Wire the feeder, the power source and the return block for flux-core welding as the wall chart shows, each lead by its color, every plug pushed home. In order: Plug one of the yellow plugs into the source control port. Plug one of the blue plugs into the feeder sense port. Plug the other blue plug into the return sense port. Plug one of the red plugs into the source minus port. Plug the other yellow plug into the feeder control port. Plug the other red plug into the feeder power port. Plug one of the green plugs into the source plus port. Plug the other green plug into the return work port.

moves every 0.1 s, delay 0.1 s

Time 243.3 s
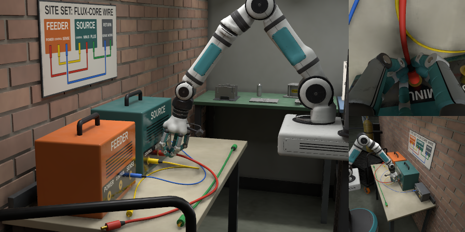C512 R497627706478597507403478490016t500489644i517500645m517515643r487506645l496498640e575489686

hold
hold
R497497502t500521484i466507473m480479481r522477473l521508481
R500497501t500504494i483502488m489490493r511492489l503502495
R502497500t500485501i506495499m500505502r496511500l481495505
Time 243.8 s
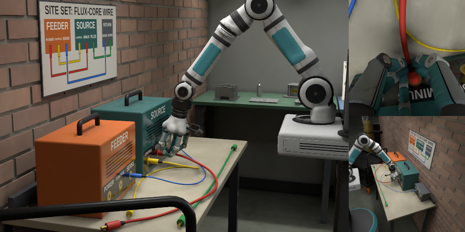C512 R497627706478597507403478490016t500489644i518500645m517515643r487506645l496498640e575489686

R503497500t500480503i515492501m504511504r491519502l473492507
R504496500t500478504i517491502m505513504r490522503l474493508
R502493501t500488502i512492503m503512503r491522503
R503486500t500496500i504496501m500505501r492521502
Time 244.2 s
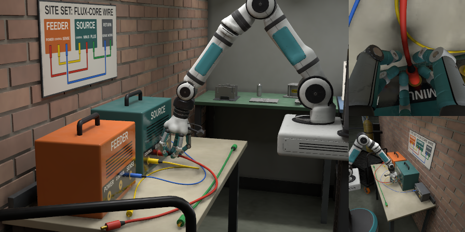C512 R498627706477597507403477491035t500473646i526495645m519522646r483512644l478492645e576488686

R506477498500499500500i500498500m499500499r494520501
R512467492501495499500t500501500i499500500m499498499r497517501
R517463483502491498500r499512500
R513471467503484497500r502498500
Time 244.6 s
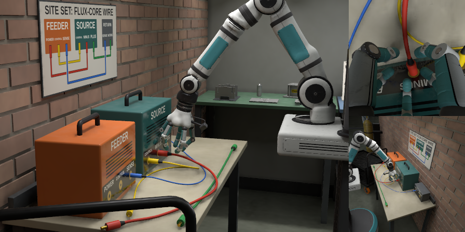C512 R501619704476597507404477488058t500466647i533489647m520528647r477535646l469490647e584483684

R504483453505478497500r503491500
R496492450506474497500r503489500
R494497453505473497500
R492498457505473497500
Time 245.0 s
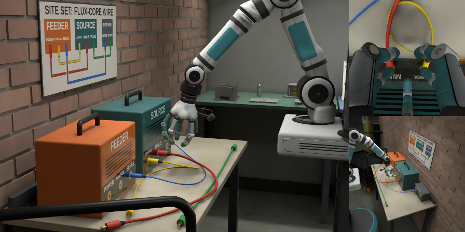C512 R504610686477597507411482458054t500466647i532489647m520528647r479531647l468490647e592479677

R492498459505473497500
R492499461505473498500
R491499463505473498500
R491499464505473498500
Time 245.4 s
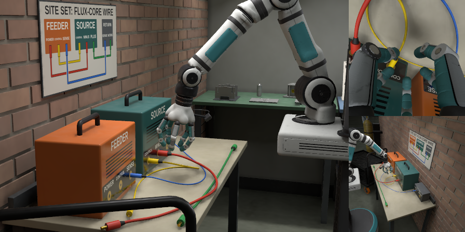C512 R500610668479597507435491425052t500466647i532489647m520528647r480528646l468490647e589481671

R490499465505474498500
R490499465505474498500
R490500465504473497500
R490500466504473497500
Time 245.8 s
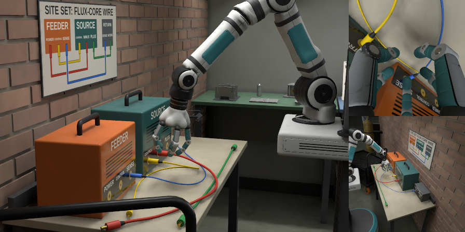C512 R495610652479598507469500405052t500466647i532489647m520528647r480527646l468490647e585483665

R490500466505473498500
R490500464505473498500
R489500463504473498500
R488500463504473498500
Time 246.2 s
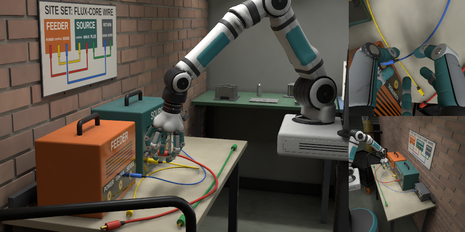C512 R491610636481598506510508401052t500466647i532489647m520528647r480527646l468490647e579487659

R487501462504473498500
R485501459504473498500
R483502456504474498500
R481503453504475499500
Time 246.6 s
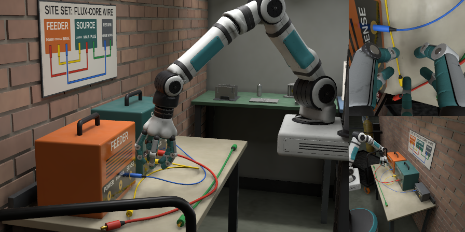C512 R484611619482598505549513414052t500466647i532489647m520528647r480527646l468490647e573493651

R479504452503477499500
R479505454502484499500
R480506460501491500500
R487508473
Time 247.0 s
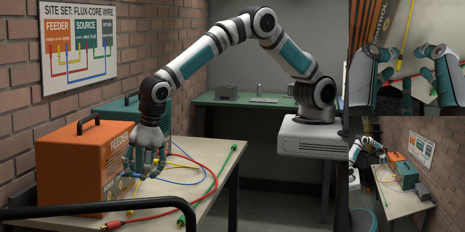C512 R475613598483598505574516435052t500466647i532489647m520528647r480527646l468490647e565505640

R494509487
R499505496
hold
hold
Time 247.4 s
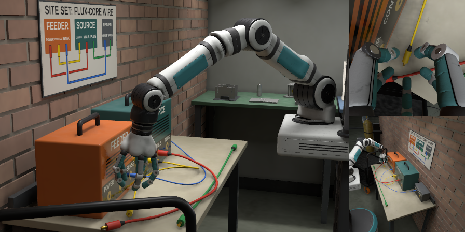C512 R471617590483598505576516438052t500466647i532489647m520528647r480527646l468490647e561512636

R501499501
R501500501500500499500
R501508503499500497500
R500517504498500493500
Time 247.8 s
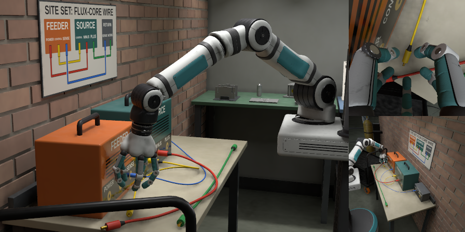C512 R471617590484599505577515438052t500466647i532489647m520528647r480527646l468490647e561513636

R499526505497500489500
R500532505496500488500
R501530504497500492500
R501523502
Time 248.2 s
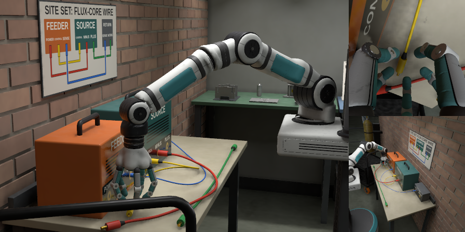C512 R471630592499600500578501437052t500466647i532489647m520528647r480527646l468490647e554523636

R502517501
R501513501
R501507501
hold
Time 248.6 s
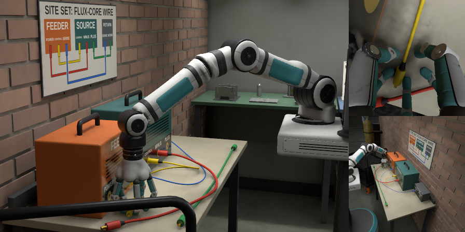C512 R471637592500600500578500437051t500467647i532490647m520528647r480527646l469490646e552528635

Rt500504500i496501500m498497500r502498500l503501500
Rt500505500i495502500m497496500r503496500l505501500
Rt500505500
Rt500505500i495502500m497496500r503496500l505501500
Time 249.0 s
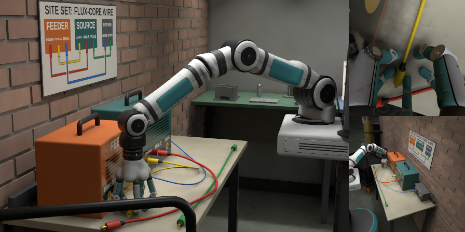C512 R471637592500600500578500437045t500471647i529491647m518525647r482525646l471491647e552528635

Rt500505500i495501500m497496500r503496500l505502500
Rt500505500i495501500m497496500l500501500
Rt500505500i495501500m497496500r503495500l499500500
Rt500505500i495502500m497496500
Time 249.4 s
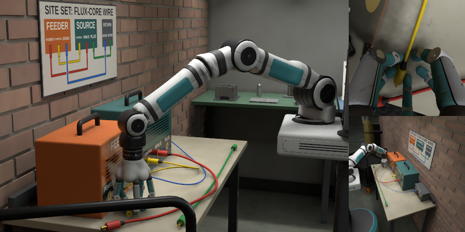C512 R471637592500600500578500437035t500477647i523492647m515521647r484523647l474491647e552528635

Rt500505500i495502500m497496500r503495500
Rt500505500i495502500m497496500r503495500
Rt500501500i495502500m497496500r503495500
Ri494502500m497495500r503494500
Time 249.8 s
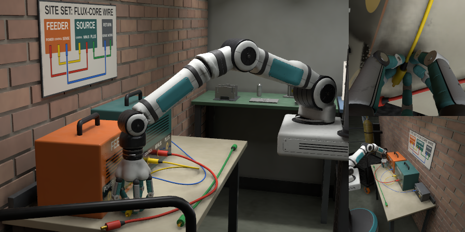C512 R471637592500600500578500437025t500481647i519494647m511516647r487519647l473490647e552528635

Ri494502500m497495500
Rt500500499i494502499m497495500r503494499
Ri493502499m497495500r504493499
Ri493502499m496495499
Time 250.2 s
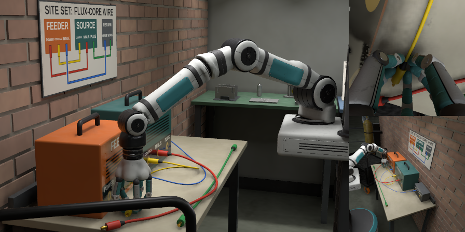C512 R471637592500600500578500437019t500480647i513496647m508511647r490516648l473490647e552528635

Ri499500499m496495499r503494499
Rm496493502r503493499
Rm496493501
Rm496493499r504492498
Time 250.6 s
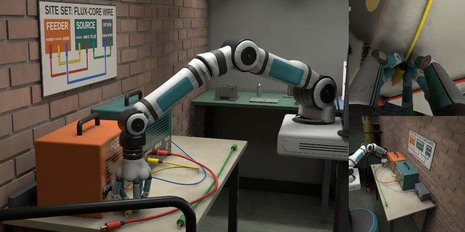C512 R471636592500600500578500437013t500479647i512496647m503506650r492513649l473489647e552528635

Rm499497499r506490500
Rr506490500
Rr505490498
Rr505490496
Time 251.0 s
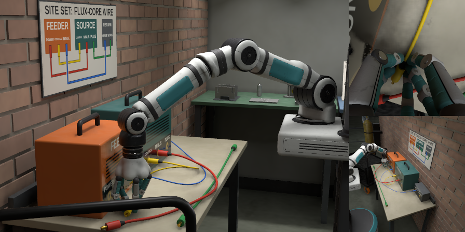C512 R471636592500600499578500437009t500478647i514495648m504502649r495510652l472489647e552528636

Rt500511495i485506491m488487491r512480487l514507494
Rt500521488i472510480m480475478r520469474l527511485
R502505502t500527482i465513470m474468466r526461461l535514476
Rr526461462
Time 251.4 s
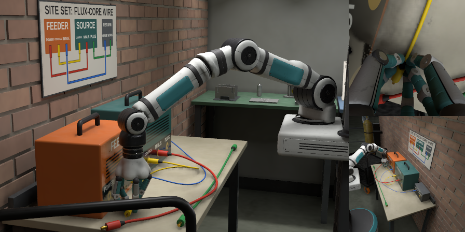C512 R471636591500600499578500437006t500480646i511495647m503501649r496509651l478488645e552528636

Rr525461463l527516480
R502505503t500525484l524518482
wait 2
R502506503
hold
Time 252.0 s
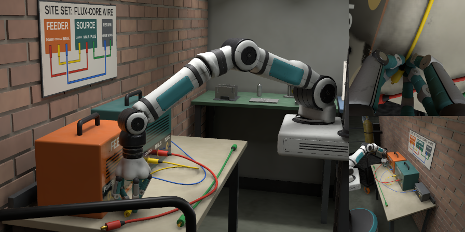C512 R471636591500600499578499437005t500482646i511496646m502501648r496509651l483486643e552528636

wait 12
R502497503
R503487503501501500500
R505476502501508501500
R510471501501515501500
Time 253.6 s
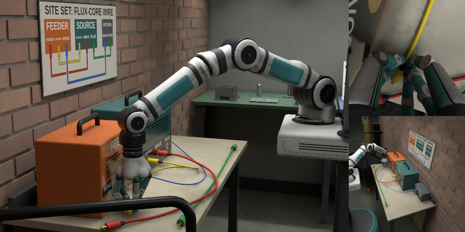C512 R471635592500600499578499437005t500482646i511496646m502501648r496509651l483486643e552526636

R513476501500521501500
R514484502500525502500
R514490504500527502500
R514492505500528502500
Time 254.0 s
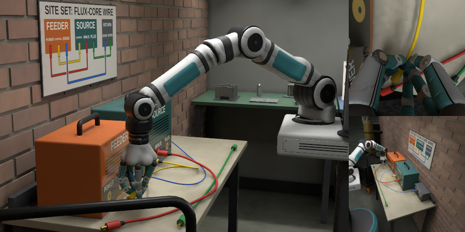C512 R476625593498600500556501417005t500482646i511496646m502501648r496509651l483486643e557517637

R514494505500528502500
R514496505499527502500
R513497505499527502500
R513498506499527502500
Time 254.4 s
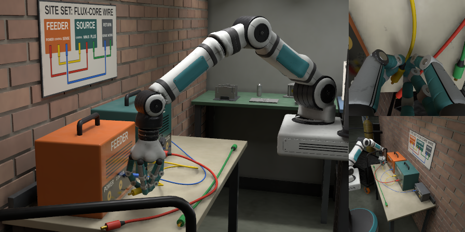C512 R481623595495600501517502401005t500482646i511496646m502501648r496509651l483486643e562510639

R514498506499528502500
R514499507499528502500
R514499508498527502500
R514500509498527503500
